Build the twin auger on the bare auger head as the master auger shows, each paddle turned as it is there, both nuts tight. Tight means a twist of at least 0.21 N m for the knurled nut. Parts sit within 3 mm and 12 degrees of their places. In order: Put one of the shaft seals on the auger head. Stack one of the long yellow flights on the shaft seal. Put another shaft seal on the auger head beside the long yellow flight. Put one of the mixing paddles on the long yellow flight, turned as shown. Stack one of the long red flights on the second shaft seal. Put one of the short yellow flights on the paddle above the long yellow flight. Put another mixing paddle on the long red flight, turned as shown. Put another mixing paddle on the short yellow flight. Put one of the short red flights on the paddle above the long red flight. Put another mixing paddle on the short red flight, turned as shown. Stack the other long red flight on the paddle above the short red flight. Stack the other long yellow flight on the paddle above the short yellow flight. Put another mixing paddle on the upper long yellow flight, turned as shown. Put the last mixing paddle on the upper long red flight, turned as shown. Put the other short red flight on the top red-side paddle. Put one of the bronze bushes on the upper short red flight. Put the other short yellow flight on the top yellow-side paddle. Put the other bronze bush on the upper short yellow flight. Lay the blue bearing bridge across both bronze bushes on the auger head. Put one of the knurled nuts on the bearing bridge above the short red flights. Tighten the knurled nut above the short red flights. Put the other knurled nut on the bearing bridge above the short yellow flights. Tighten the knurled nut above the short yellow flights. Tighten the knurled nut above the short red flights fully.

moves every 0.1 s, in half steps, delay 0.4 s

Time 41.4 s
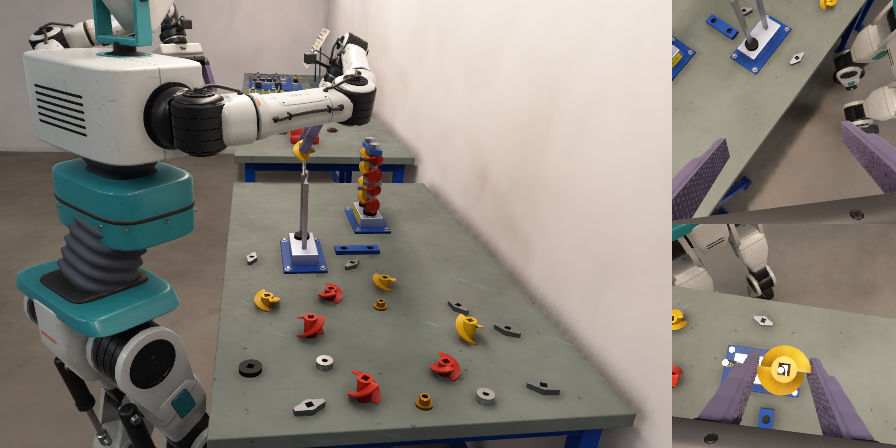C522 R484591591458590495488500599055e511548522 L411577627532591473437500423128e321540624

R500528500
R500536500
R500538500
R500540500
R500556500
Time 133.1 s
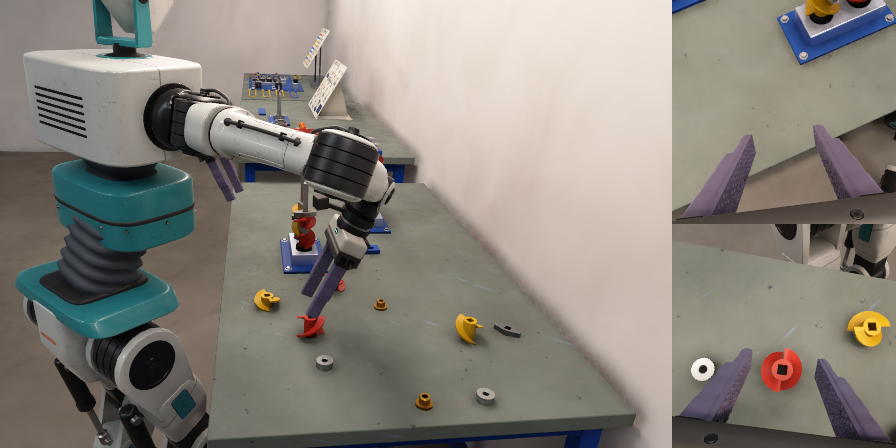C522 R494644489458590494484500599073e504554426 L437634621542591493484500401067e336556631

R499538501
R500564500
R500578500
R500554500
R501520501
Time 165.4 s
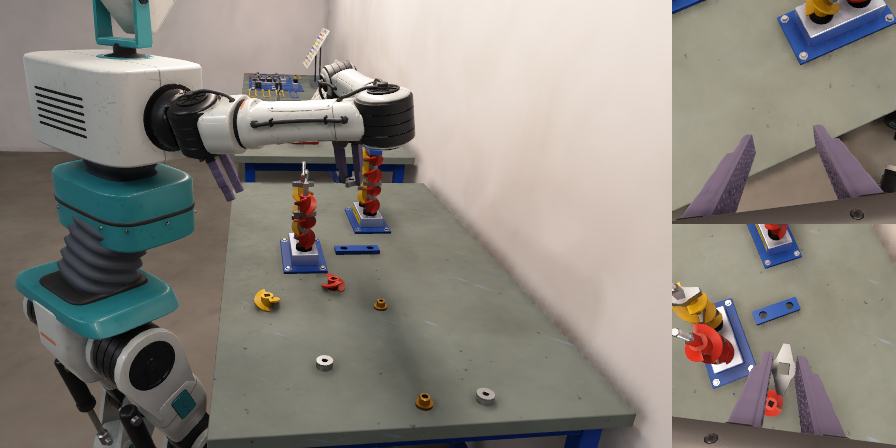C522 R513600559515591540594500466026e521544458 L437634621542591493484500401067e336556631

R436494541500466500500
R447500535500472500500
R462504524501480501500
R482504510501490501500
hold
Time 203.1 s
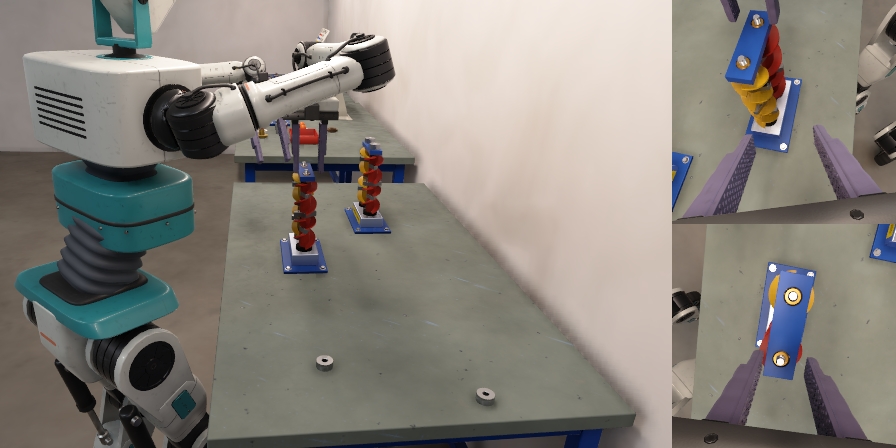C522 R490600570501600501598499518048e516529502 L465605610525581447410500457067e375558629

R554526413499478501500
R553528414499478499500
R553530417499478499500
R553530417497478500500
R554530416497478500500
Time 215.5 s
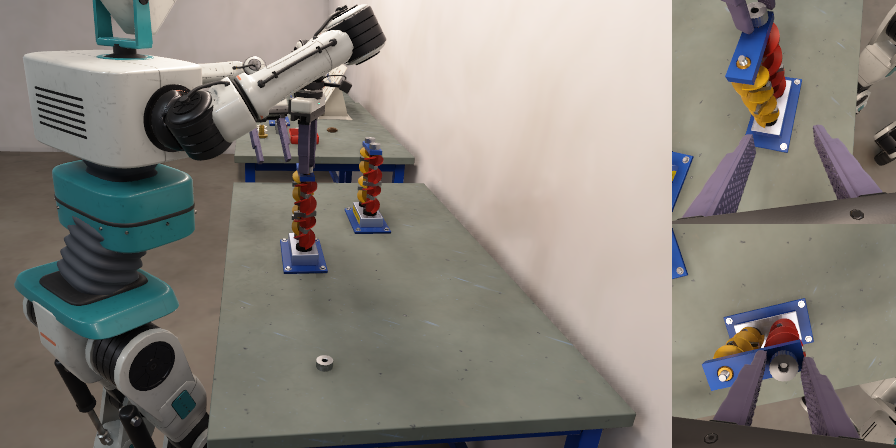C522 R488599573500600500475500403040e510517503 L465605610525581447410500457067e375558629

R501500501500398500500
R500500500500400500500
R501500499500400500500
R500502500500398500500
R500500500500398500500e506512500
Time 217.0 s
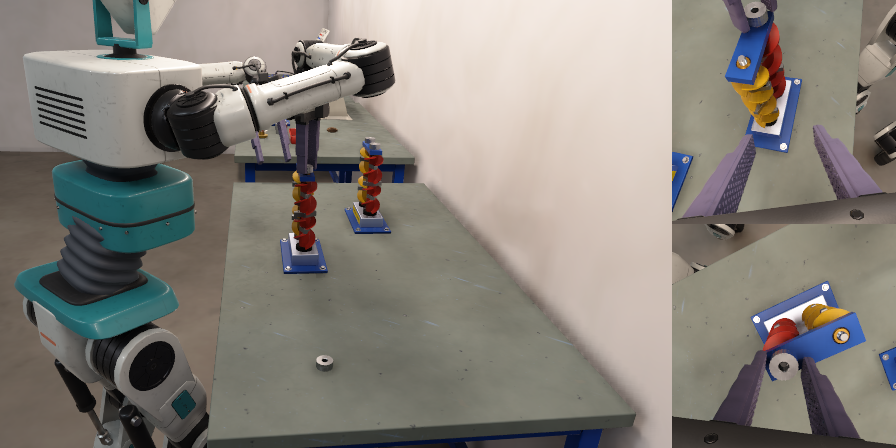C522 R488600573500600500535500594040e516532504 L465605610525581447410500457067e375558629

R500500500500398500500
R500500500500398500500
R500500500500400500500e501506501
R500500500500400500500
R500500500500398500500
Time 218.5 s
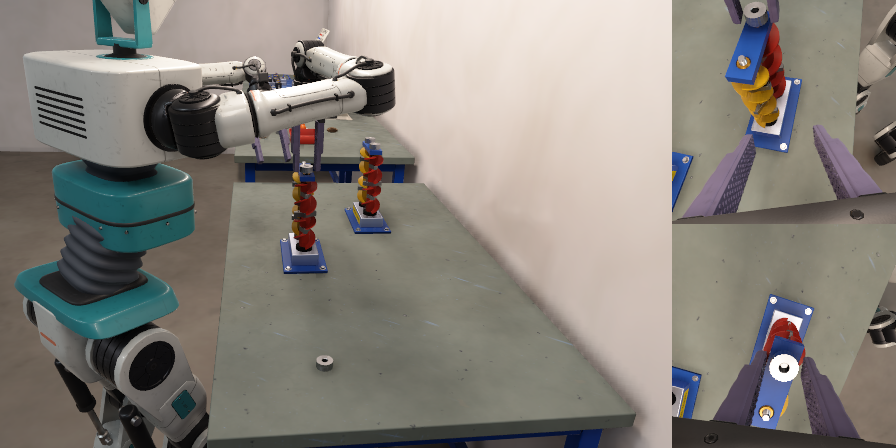C522 R488600573500600500404500472040e518540505 L465605610525581447410500457067e375558629

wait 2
R501500501500546500500e499490499
R501500501500590500500
R501500501500604500500
R501500501500604500500
R501500501500604500500e497484497
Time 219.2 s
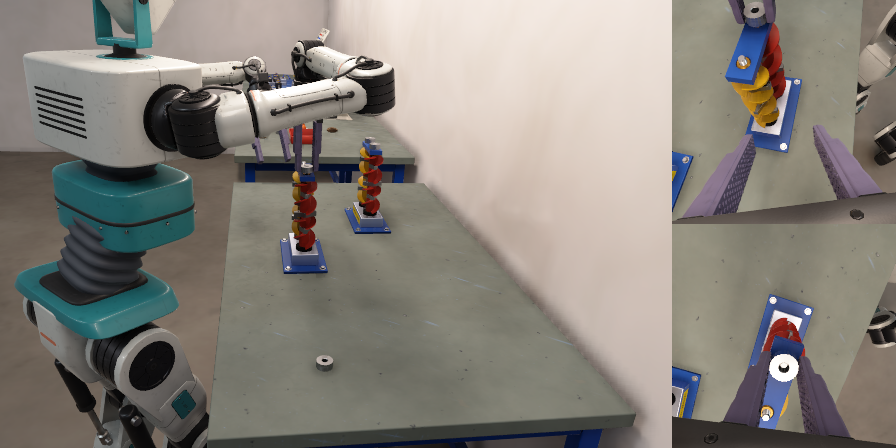C522 R488600573500600500404500472030e518540505 L465605610525581447410500457067e375558629

R501500501500606500500
R501500501500606500500
R501500501500604500500
R501500501500604500500e496484499
R501500501500606500500
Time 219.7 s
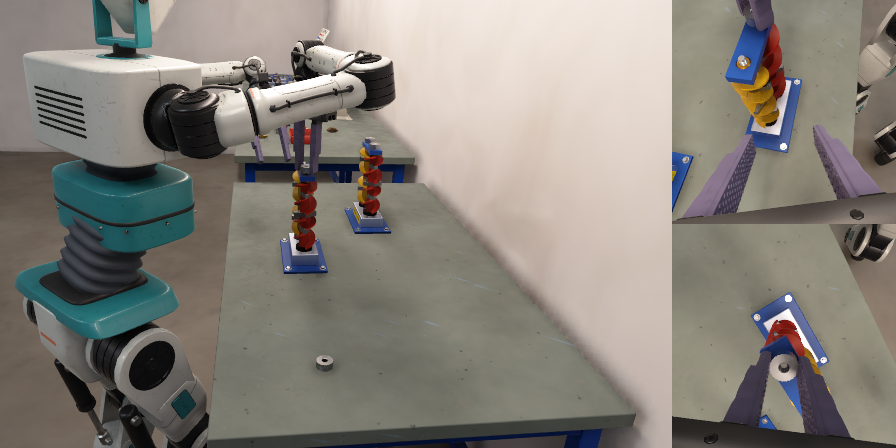C522 R488600573500600500421500561030e517536504 L465605610525581447410500457067e375558629

R503500500500606500500
R501500499500604500500
R501500499500604500500e494482500
R500500500500604500500
R500500500500604500500
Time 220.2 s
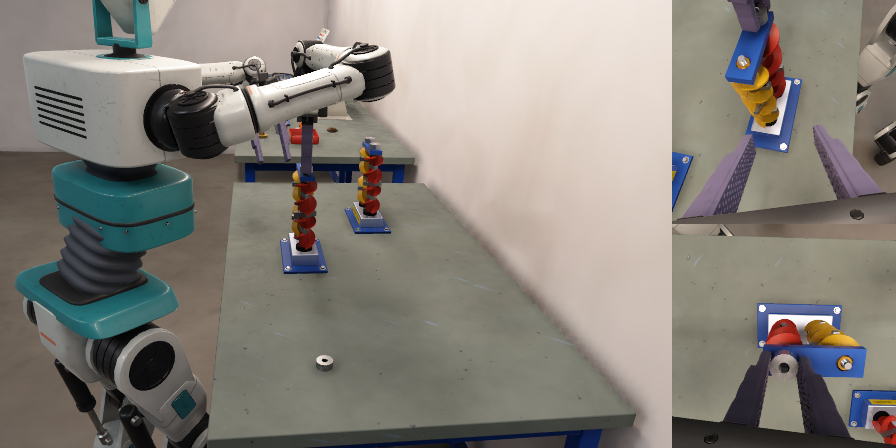C522 R488600573500600500510500600030e517533504 L465605610525581447410500457067e375558629

R500500500500606500500e493482499
R501500499500606500500
R501500499499604501500
R500500500499604501500
R500500500500604500500e490478501
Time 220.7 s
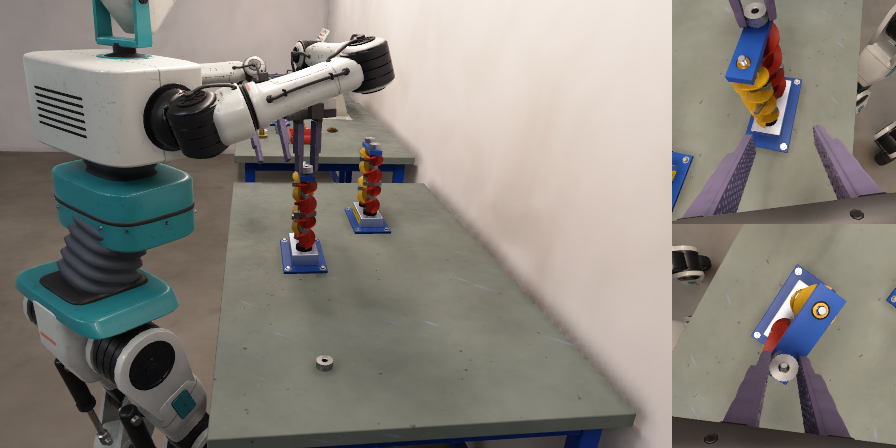C522 R488600573500600500589500545030e516529503 L465605610525581447410500457067e375558629

R500500500500604500500
R500500500500604500500
R500500500500606500500
R500500500500606500500e487478501
R500500500500604500500
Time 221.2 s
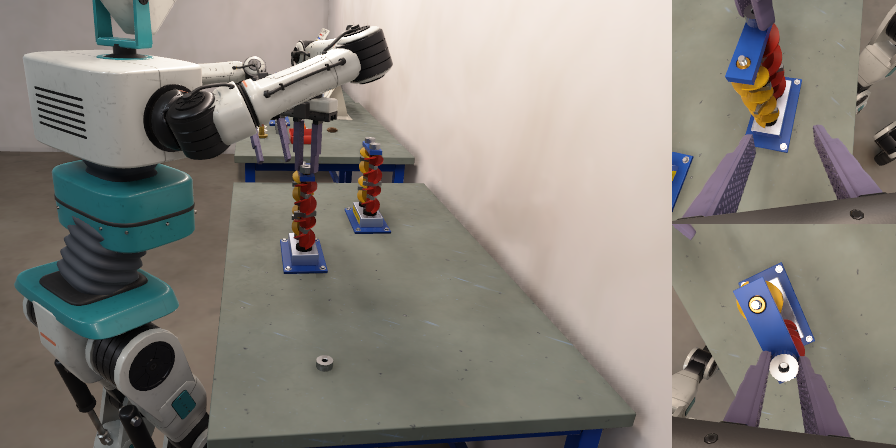C522 R488600573500600500586500448030e514524503 L465605610525581447410500457067e375558629

R500500500499604501500
R500500500499604501500
R500500500499604499500
R500500500499604499500e482470504
R500500500500598500510
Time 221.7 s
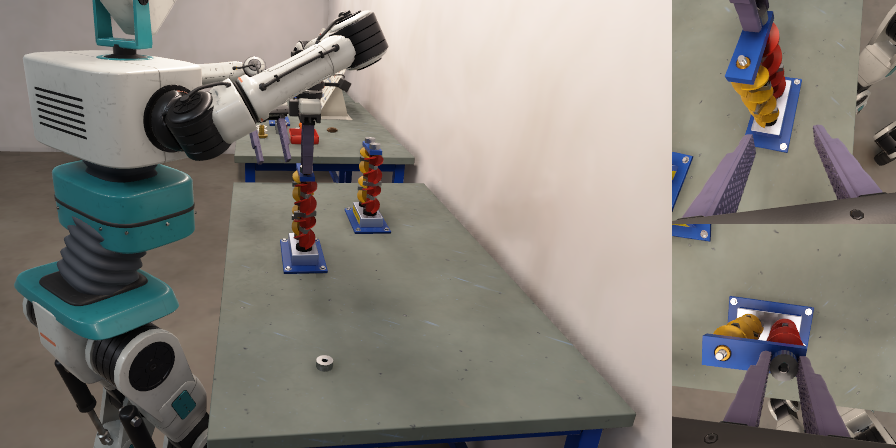C522 R488600573500600500502500400030e511519503 L465605610525581447410500457067e375558629

R500500500500560500500
R500500500500520500500
hold
hold
hold
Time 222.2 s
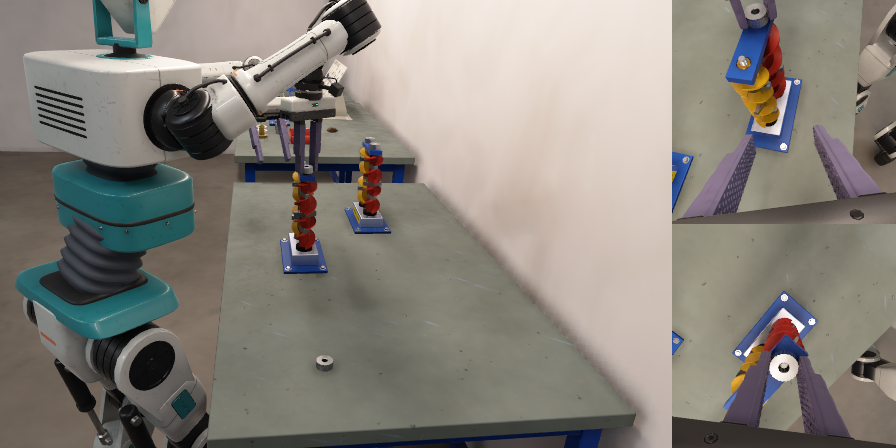C522 R488600573500600500423500436030e507512503 L465605610525581447410500457067e375558629

hold
hold
R500500500500456500500
R500500500500412500500
R500502500500398500500
R500500500500396500500
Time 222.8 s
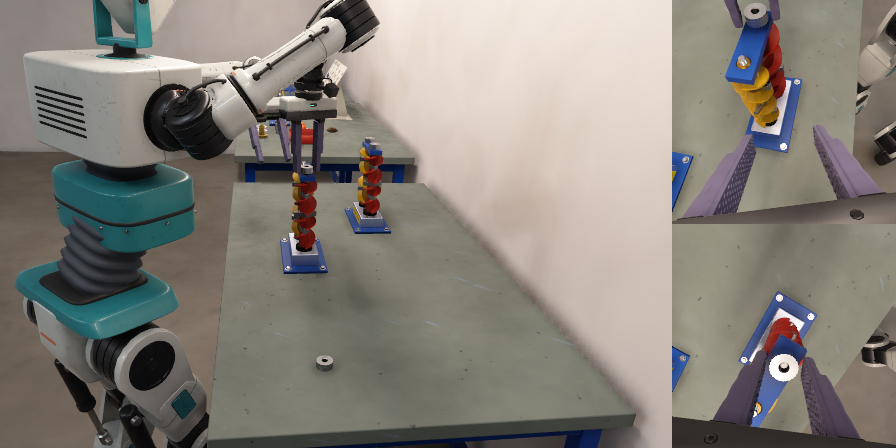C522 R488600573500600501413500451040e507512503 L465605610525581447410500457067e375558629

R500500500500396500500
R501500501500396500500e507516501
R500500500500396500500
R500500500500396500500
R500500500500396500500
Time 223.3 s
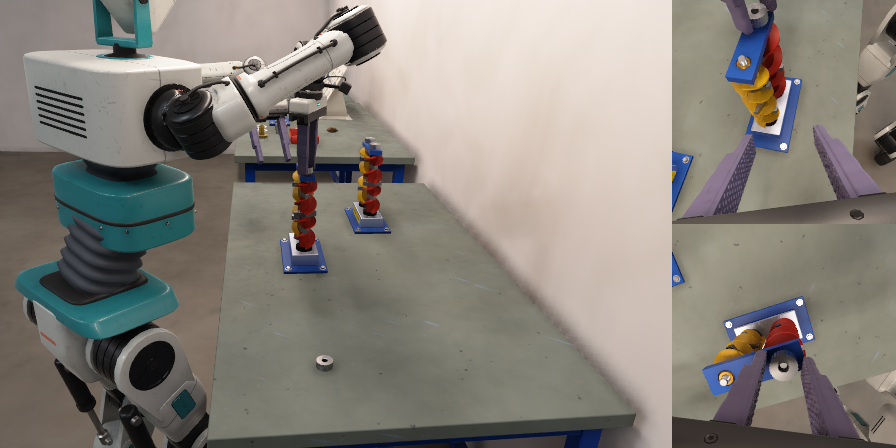C522 R488600573500600500478500402040e510517503 L465605610525581447410500457067e375558629

R500500500500396500500
R500502500500398500500
R500502500500398500500e507512499
R500500500501396501500
R500498500501396501500
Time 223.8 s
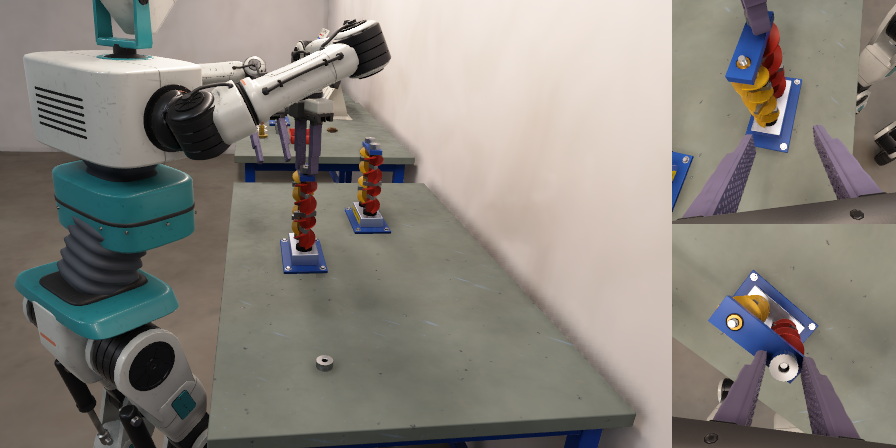C522 R488600573500600500563500422040e513523503 L465605610525581447410500457067e375558629

R501500499500396500500
R500500500500396500500
R500500500500396500500e503510500
R499502501500396500500
R499500501500398500500
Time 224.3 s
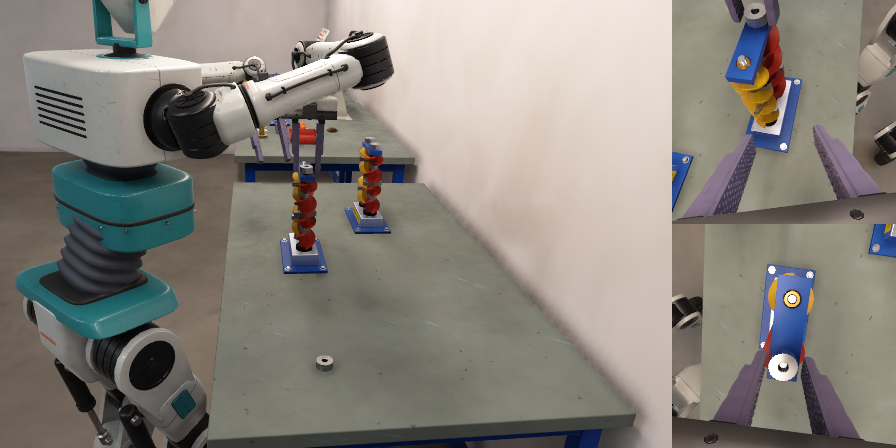C522 R488600573500600500598500521040e515528503 L465605610525581447410500457067e375558629

R500500500500398500500
R501500499500396500500e503510500
R500500500500396500500
R500500500500396500500
R500502500500396500500
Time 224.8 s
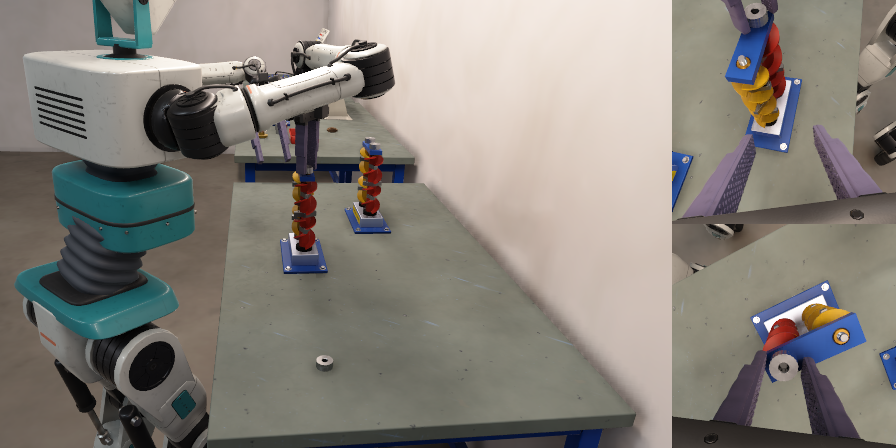C522 R488600573500600500545500589040e516532504 L465605610525581447410500457067e375558629

R500500500500396500500e501506501
R500500500500398500500
R500500500500398500500
R500500500500396500500
R500500500500396500500
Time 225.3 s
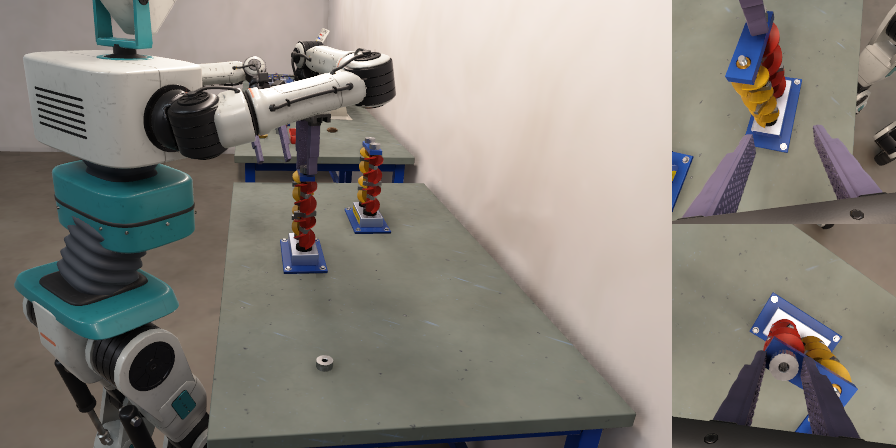C522 R488600573500600500440500580040e517536504 L465605610525581447410500457067e375558629

R500500500500404500500e500504503
R500500500500440500500
R500500500
hold
R500500500500500500477
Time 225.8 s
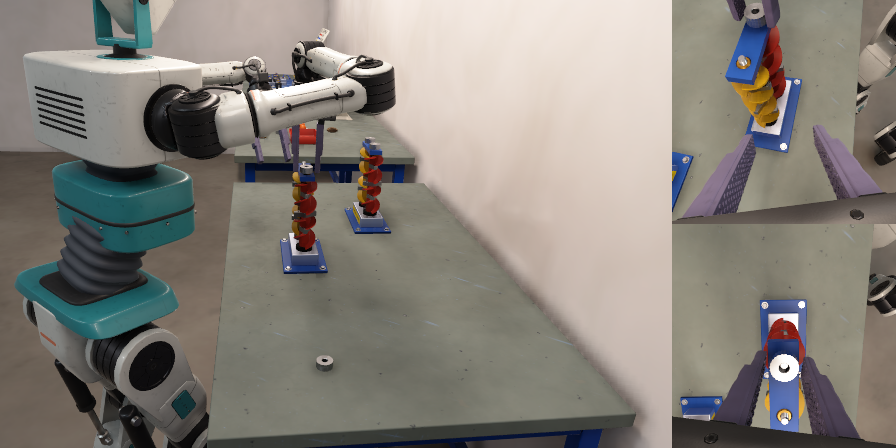C522 R488600573500600500400500494040e518539504 L465605610525581447410500457067e375558629

hold
hold
hold
hold
hold
R501500501501544499500
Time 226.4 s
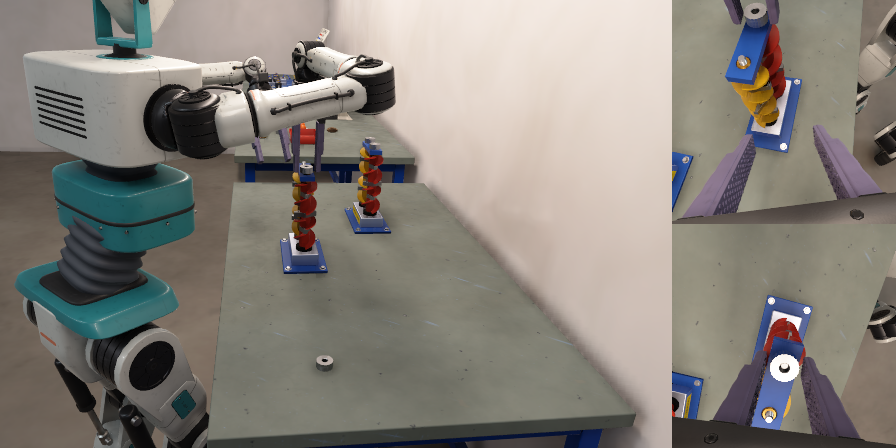C522 R488600573500600500403500476040e518539505 L465605610525581447410500457067e375558629

R501500501500590500500
R501500501500602500500
R501500501499602499500e497488500
R501500501500604500500
R501500501500604500500
R501500501500602500500e496482499
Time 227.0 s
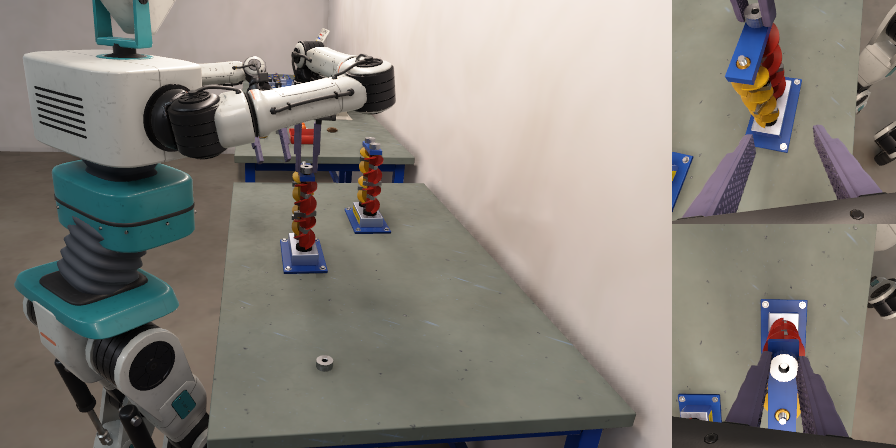C522 R488600573500600500401500510028e518539504 L465605610525581447410500457067e375558629

R501500501500602500500
R503500500499604499500
R503500500499604499500
R503500500500602500500
R503500500500602500500e494482500
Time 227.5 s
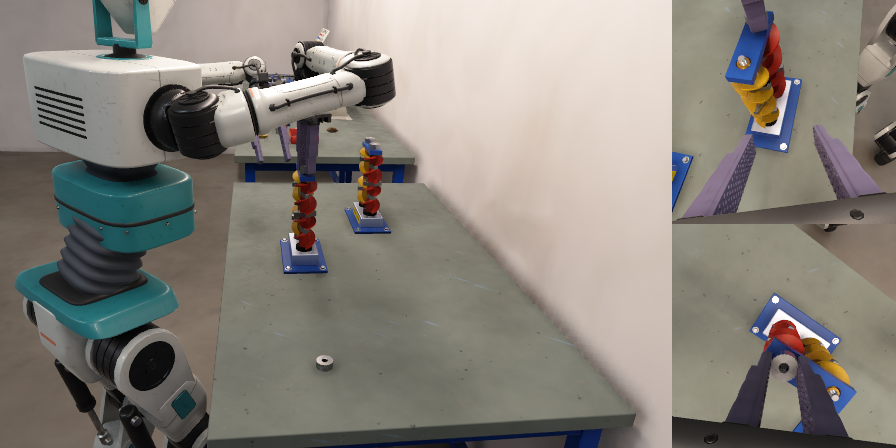C522 R488600573500600500445500584028e517535504 L465605610525581447410500457067e375558629

R501500499499604499500
R501500499499604499500
R501500499500604500500
R501500499500602500500e493482501
R501500499497602500500
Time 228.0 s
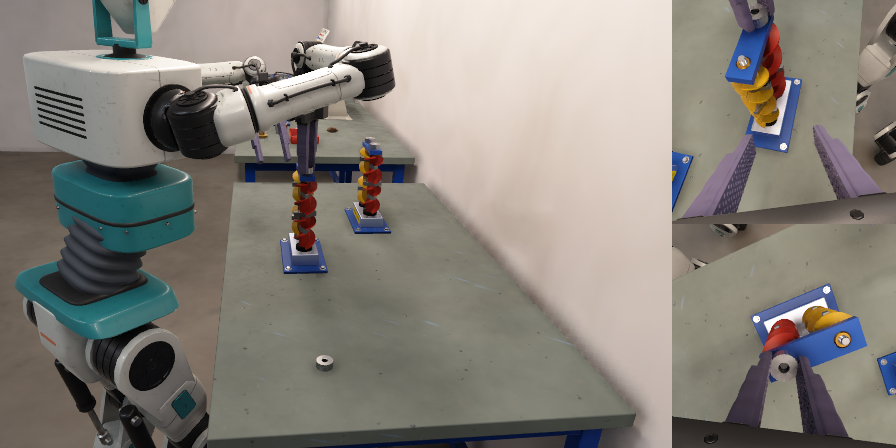C522 R488600573500600500540500592028e516532504 L465605610525581447410500457067e375558629

R501500499499604501500
R501500499500604500500
R500500500500602500500e492480500
R500500500500602500500
R500500500500604500500
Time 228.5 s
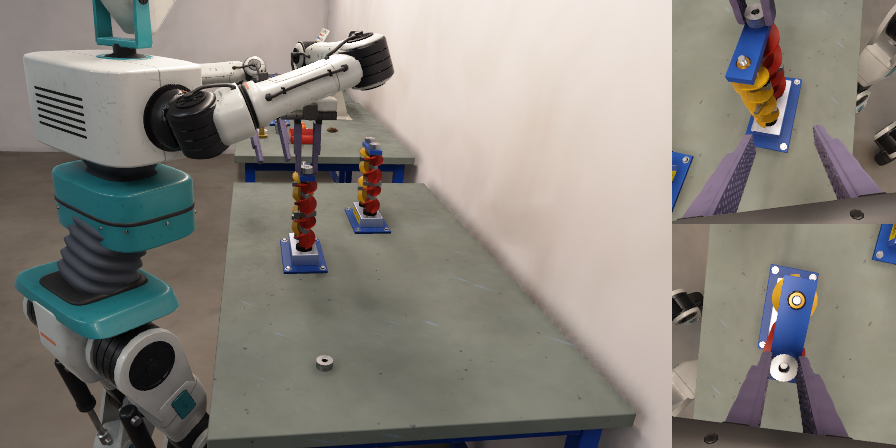C522 R488600573500600500600500506028e515528503 L465605610525581447410500457067e375558629

R500500500500604500500
R500500500499602501500e487476501
R500500500499602501500
R500500500500602500500
R500500500499602499500
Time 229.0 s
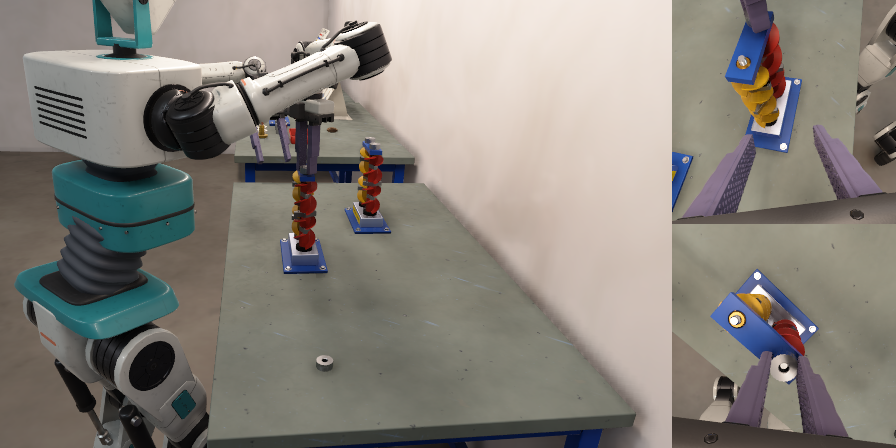C522 R488600573500600500567500426028e513523503 L465605610525581447410500457067e375558629

R500500500499604499500
R500500500500604500500
R500500500500596500512
R500500500499558501500
R500500500499520501500
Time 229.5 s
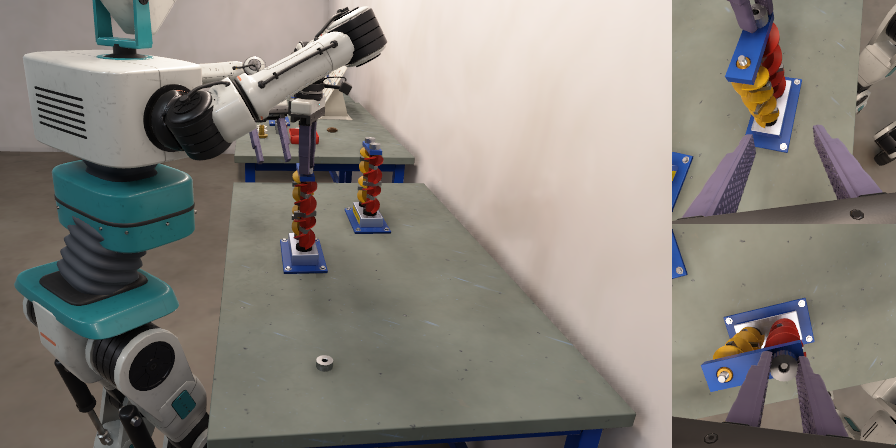C522 R488600573500600500466500406028e510517503 L465605610525581447410500457067e375558629

hold
hold
hold
hold
hold
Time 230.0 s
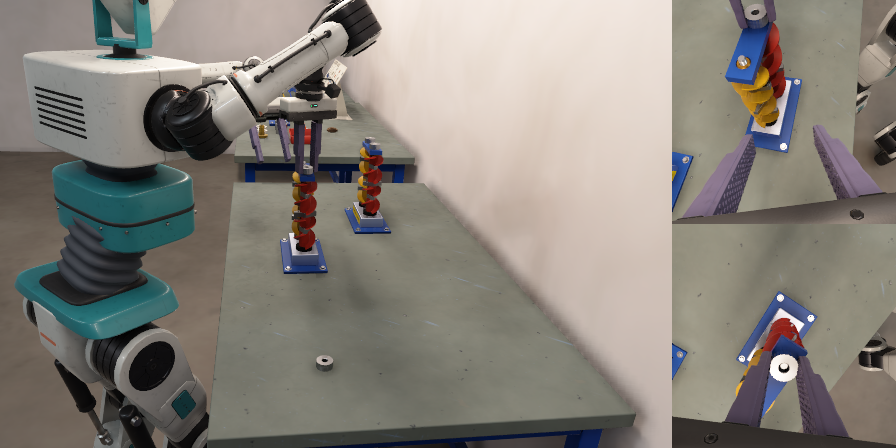C522 R488600573500600500415500447029e508514503 L465605610525581447410500457067e375558629

R500500500500456500500e503504500
R500500500501412499500
R500500500501398499500
R500500500500396500500
R500500500500396500500
R500500500500398500500
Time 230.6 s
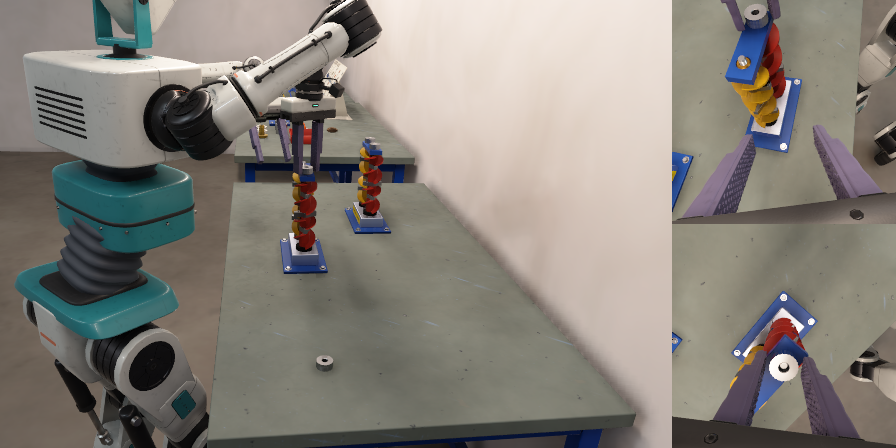C522 R488600573500600500429500429040e508514503 L465605610525581447410500457067e375558629

R500500500500398500500
R501500501500398500500e507514501
R500500500500396500500
R500502500500396500500
R500502500500398500500
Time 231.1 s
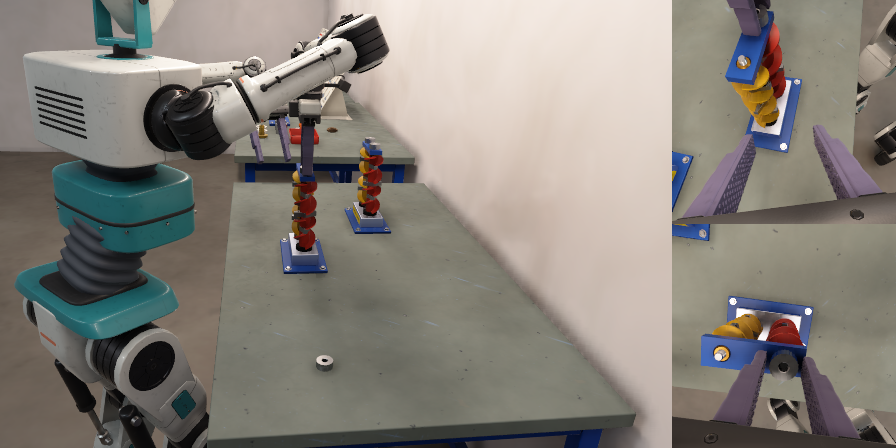C522 R488600573500600500521500402040e512521503 L465605610525581447410500457067e375558629

R500500500500398500500
R500500500501398501500e504512499
R501500499500398500500
R500498500500396500500
R499500501500396500500
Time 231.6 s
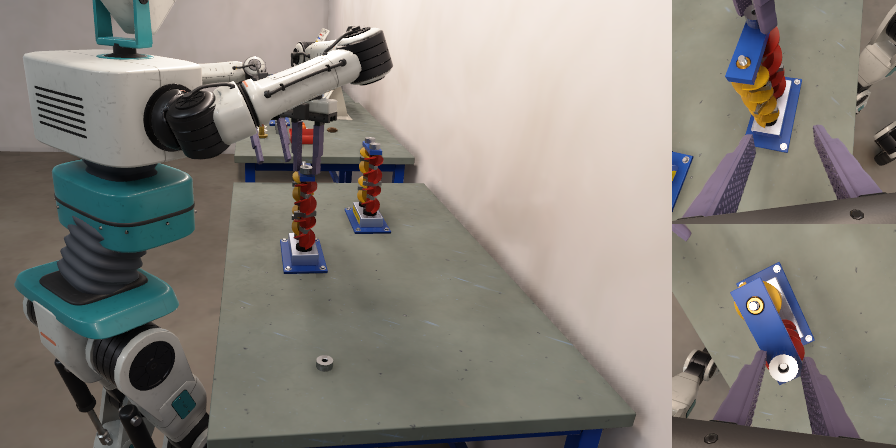C522 R488600573500600500593500464040e514526504 L465605610525581447410500457067e375558629

R500502500500398500500
R500500500500398500500e503510503
R500500500500398500500
R500500500500398500500
R500500500500396500500
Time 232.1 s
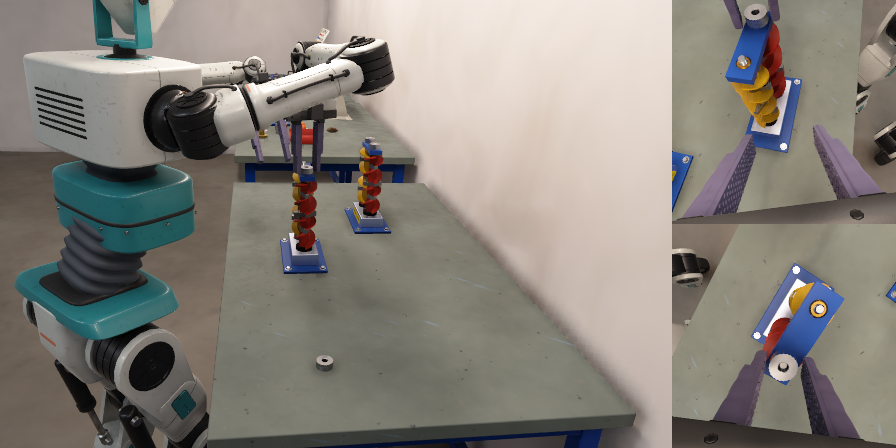C522 R488600573501600500581500559040e516530504 L465605610525581447410500457067e375558629

R500500500500396500500e503508500
R501502499500398500500
R500500500500398500500
R500500500500398500500
R500500500500398500500
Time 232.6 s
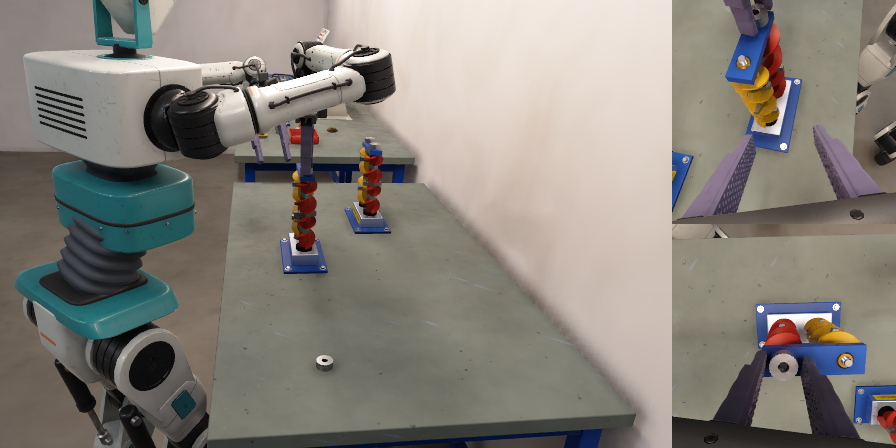C522 R488600574500600501505499600040e517534504 L465605610525581447410500457067e375558629

R500500500499396499500e500506503
R500500500499396499500
R499500501500398500500
R500500500500406500500
R500500500500442500500
